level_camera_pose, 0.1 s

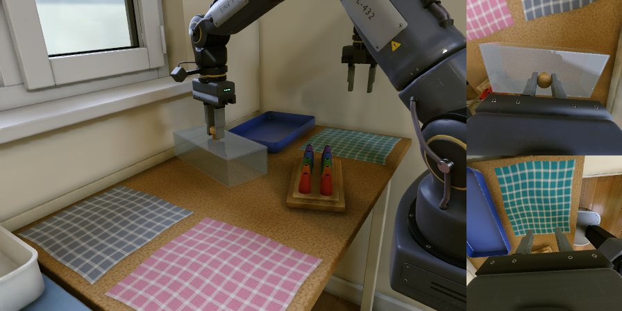R 374 206 1016, 0 100 0, 82 0 -57, 45. L -52 245 765, -1 100 0, -59 0 81, 27. Base. Camera 397, -2 37 93, 100 4 0
R593551504500600500582500443045 L487561441499600500441500581027 B500500500

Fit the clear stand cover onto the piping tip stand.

L495558441499600500453500588018
